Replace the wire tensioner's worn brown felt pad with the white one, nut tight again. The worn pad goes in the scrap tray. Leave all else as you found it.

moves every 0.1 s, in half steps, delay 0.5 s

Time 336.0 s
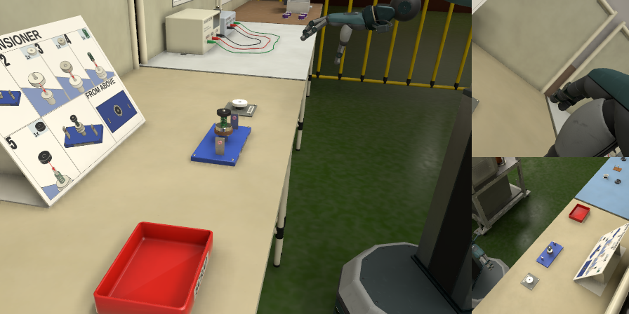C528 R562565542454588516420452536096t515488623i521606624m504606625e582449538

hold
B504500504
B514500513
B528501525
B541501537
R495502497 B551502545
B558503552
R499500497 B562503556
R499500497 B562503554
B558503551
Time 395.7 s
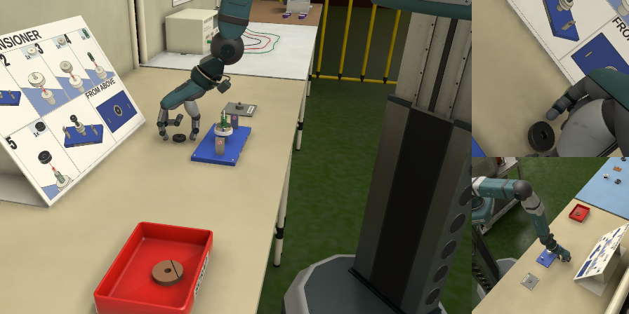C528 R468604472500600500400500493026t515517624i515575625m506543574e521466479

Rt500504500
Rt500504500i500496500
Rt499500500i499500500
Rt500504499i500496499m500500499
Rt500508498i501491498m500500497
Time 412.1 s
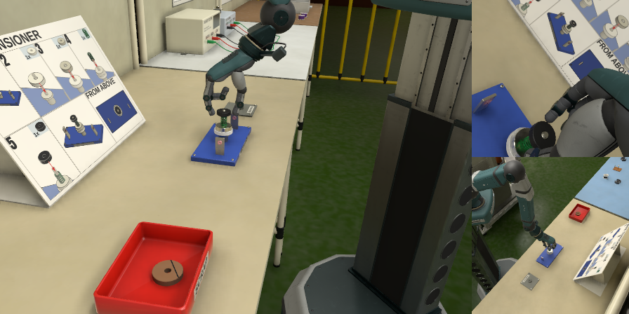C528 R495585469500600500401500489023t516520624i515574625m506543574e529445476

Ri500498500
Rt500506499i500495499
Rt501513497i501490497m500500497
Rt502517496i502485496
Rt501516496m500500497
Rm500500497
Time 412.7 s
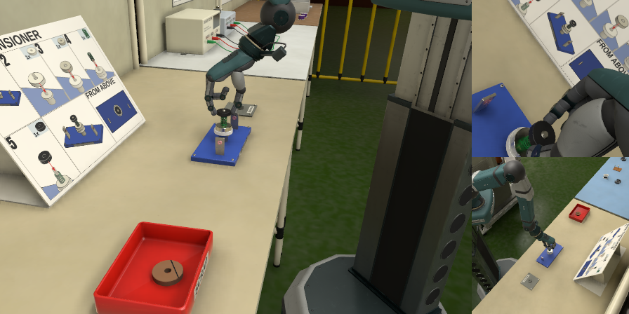C528 R495585469500600500401500489016t515525624i515568625m506543574e529445476

Rm500500497
Rm500500497
hold
Rm500500497
hold
Rt501516496m500500497
hold
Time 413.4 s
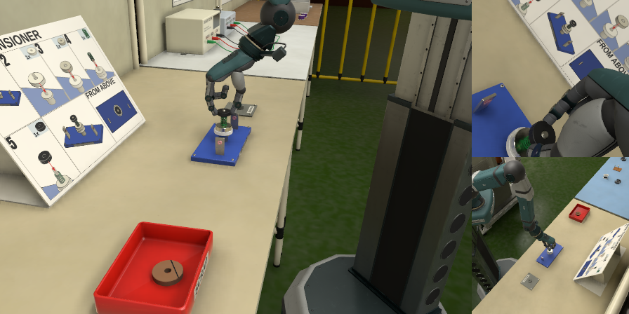C528 R495586469500600500401500489014t515526624i516567625m506543568e529445476

hold
Rm500501499
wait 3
Rt501509498i501492498m500500501
Rt500496500i500504500m500500502
Rt498495500i502505500m500500503
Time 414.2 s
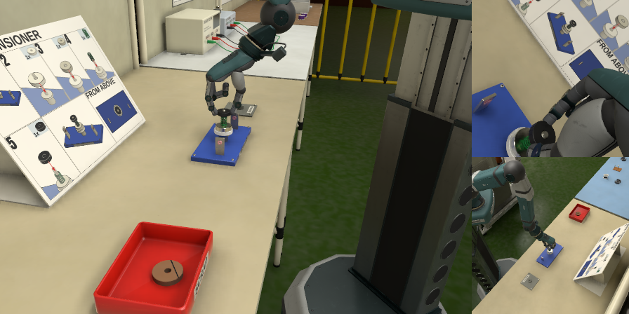C528 R495586469500600500401500489014t515526624i516567625m506544563e529445476

Rt492498500i508502500m500500503
Rt486503500i514497500
Rt484508500i515493500m500500502
Rt489509500i509492500
Rt499511500i501490499m500500502
Rt509514499i494486497
Rt513516498i491484495
Rt515510499i493489496
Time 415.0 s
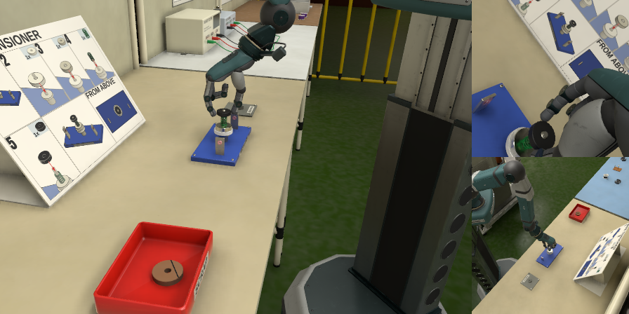C528 R495585469500600500401500489015t502525625i530568625m506544567e529445476

Ri492489496
Rt515510498i492489495m500500501
Rt515511497i492489495
Rt516513496i492489494
Rt516514496i492488495
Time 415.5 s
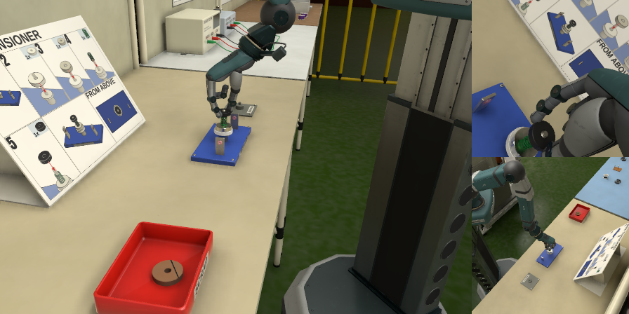C528 R495586469500600500401500489003t500533625i531559625m506544569e529445476

Rt516516495
Ri495485495
Rt513518494
Rt507499500i496502500
Rt505496500i498505500
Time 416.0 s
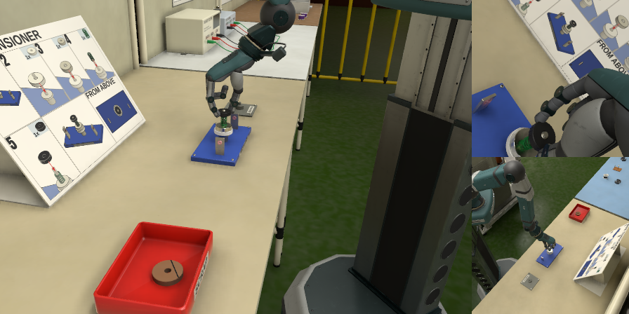C528 R495586468500600500401500489010t505528624i524564625m506544570e529445476

Rt504496500i499506500
Rt496498500i504503500
Rt488501500i512499500
Rt483506500i517494500
Rt484509500i514492500
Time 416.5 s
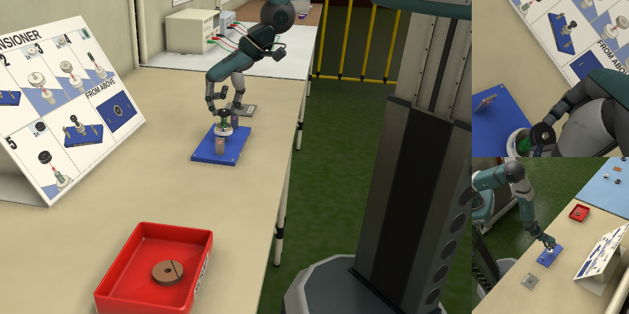C528 R495586468500600500401500489016t514525625i515567625m506544570e529445476

Rt494510499i506491499
Rt505513499i496487497
Rt512516498i491484495
Rt515511500
Rt514510499i493489496
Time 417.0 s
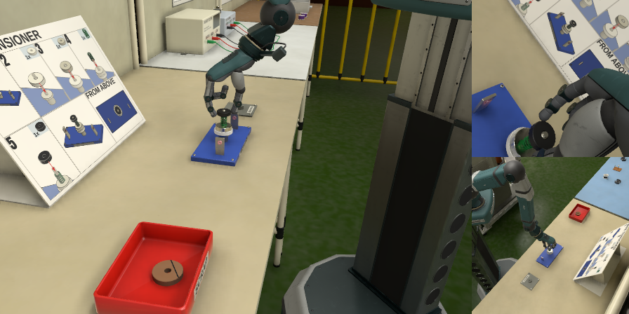C528 R495585469500600500401500489016t502525625i530568626m506544570e529445476

Rt514510498i492489496
Rt515511497i492489495
Rt516512497i492489495
Rt516514496i492488495
Rt517515496i493488495
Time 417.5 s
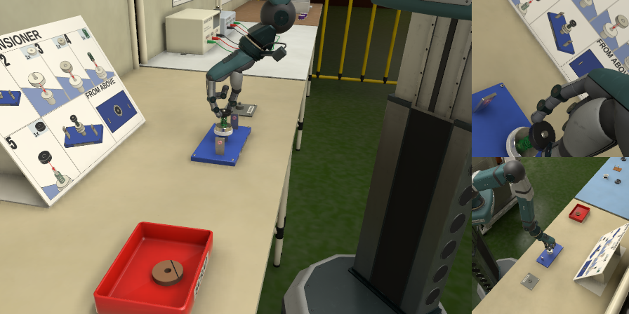C528 R495585469500600500401500489004t501532625i531559625m506544570e529445476

Rt517516495i494487495
hold
Rt511516496
Rt509510498i498492498
Rt510499500i498502500
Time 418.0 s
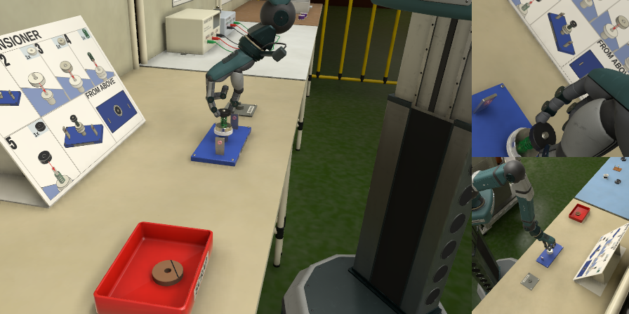C528 R495586468500600500401500489010t504528624i523563625m506544570e529445476

Rt510495500i497506500
hold
Rt501497500i499503500
Rt499499500i501501500
hold
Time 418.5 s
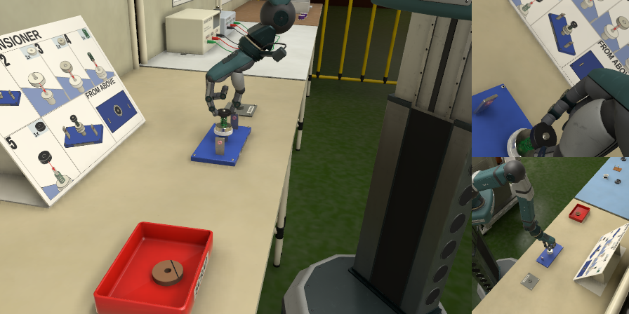C528 R495586468500600500401500488014t508526624i516566625m506544570e529445476

Rt500501500i499500500
Rt499500500i500501500m500500503
Rm500500502
Rt499497500i501503500m500500502
R500486500t499485500i500514500m500500502
R500468500t500474500i500525500
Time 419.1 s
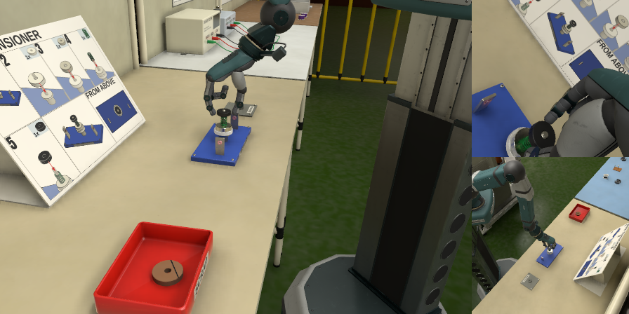C528 R495585469500600500401500489021t516522624i515572625m507544572e529445476

R499446506t500471499i500526499
R500428513500504500500i500519498
R499422526500508500500
R497426540500510500500
R495438544500510500500
R497452540501510498500
R497466531501508498500
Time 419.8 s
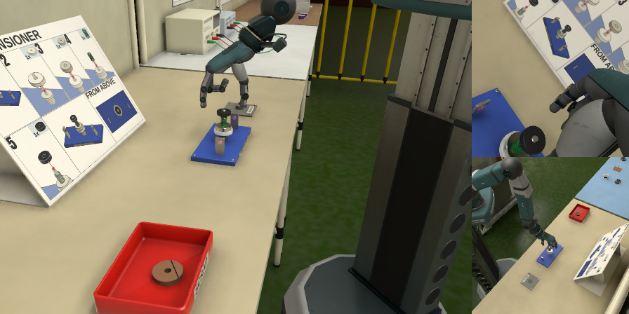C528 R495577469499600500401499489064t515493624i515600625m507544574e534435478

R496476522500506500500
R499488513
R499496506
hold
hold
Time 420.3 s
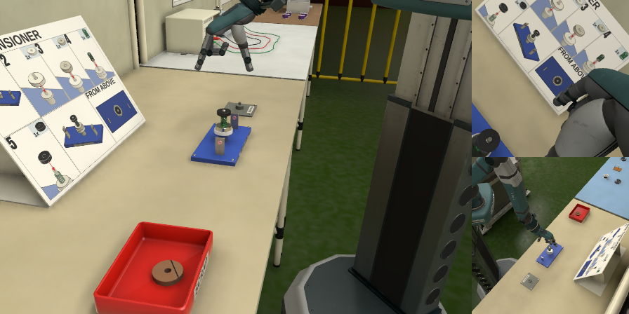C528 R494560479500600500400500498071t515488623i515605624m507544574e545422484

hold
hold
hold
hold
hold
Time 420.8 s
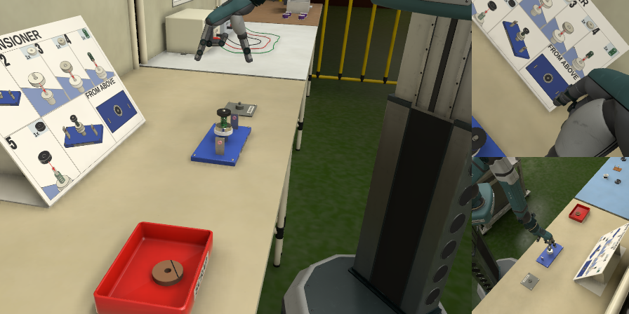C528 R494558481499600500400499500071t515488623i515605624m507544574e546420485

hold
hold
hold
hold
hold
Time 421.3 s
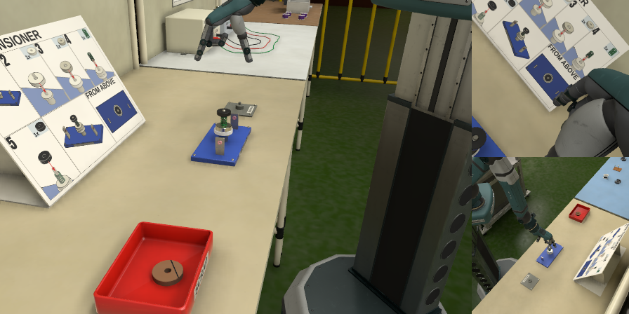C528 R494558481499600500400499500071t515488623i515605624m507544574e546420485

done
